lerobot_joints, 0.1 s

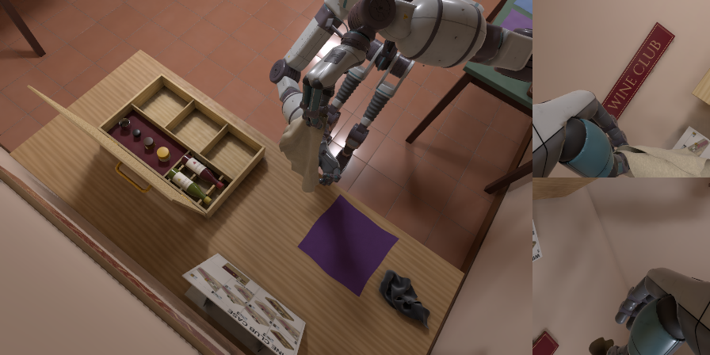R joints 55 16 -45 103 -91 -14 5, 801 93 1171, 77 -7 63, 9 100 0, 35, tips 22 30 153, 30 85 154, 6 85 155. L joints 154 23 -104 83 68 -72 46, 859 40 1515, 44 31 -84, -89 22 -39, 0, tips 21 -50 152, 30 -69 154, 6 -67 153. Torso joints 480. Base. Camera 1327 168 2197, -37 -18 -91, -59 81 8
{"right_j1.pos": 55.2, "right_j2.pos": 16.4, "right_j3.pos": -45.1, "right_j4.pos": 102.9, "right_j5.pos": -90.7, "right_j6.pos": -13.7, "right_j7.pos": 5.2, "right_grip.pos": 29, "right_thumb_x.pos": 21.6, "right_thumb_y.pos": 30.4, "right_thumb_z.pos": 153.1, "right_index_x.pos": 29.5, "right_index_y.pos": 85.2, "right_index_z.pos": 154.5, "right_middle_x.pos": 5.9, "right_middle_y.pos": 85.5, "right_middle_z.pos": 154.6, "left_j1.pos": 154.3, "left_j2.pos": 23.4, "left_j3.pos": -103.7, "left_j4.pos": 83.2, "left_j5.pos": 67.8, "left_j6.pos": -72.0, "left_j7.pos": 46.2, "left_grip.pos": 0, "left_thumb_x.pos": 21.5, "left_thumb_y.pos": -50.2, "left_thumb_z.pos": 152.1, "left_index_x.pos": 30.1, "left_index_y.pos": -68.9, "left_index_z.pos": 154.3, "left_middle_x.pos": 5.6, "left_middle_y.pos": -67.4, "left_middle_z.pos": 153.0, "t1.pos": 480.1, "forward.pos": 0.0, "left.pos": 0.0, "turn_left.pos": 0.0}

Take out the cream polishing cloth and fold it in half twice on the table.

{"right_j1.pos": 60.5, "right_j2.pos": 18.7, "right_j3.pos": -50.3, "right_j4.pos": 99.5, "right_j5.pos": -102.3, "right_j6.pos": -18.3, "right_j7.pos": 19.3, "right_grip.pos": 27, "right_thumb_x.pos": 21.6, "right_thumb_y.pos": 31.4, "right_thumb_z.pos": 153.2, "right_index_x.pos": 29.5, "right_index_y.pos": 83.7, "right_index_z.pos": 154.5, "right_middle_x.pos": 5.9, "right_middle_y.pos": 83.5, "right_middle_z.pos": 154.6, "left_j1.pos": 154.3, "left_j2.pos": 23.3, "left_j3.pos": -103.7, "left_j4.pos": 83.2, "left_j5.pos": 67.8, "left_j6.pos": -72.0, "left_j7.pos": 46.2, "left_grip.pos": 0, "left_thumb_x.pos": 22.6, "left_thumb_y.pos": -58.8, "left_thumb_z.pos": 149.2, "left_index_x.pos": 29.6, "left_index_y.pos": -60.9, "left_index_z.pos": 151.3, "left_middle_x.pos": 5.7, "left_middle_y.pos": -67.3, "left_middle_z.pos": 153.0, "t1.pos": 480.3, "forward.pos": 0.0, "left.pos": 0.0, "turn_left.pos": 0.0}
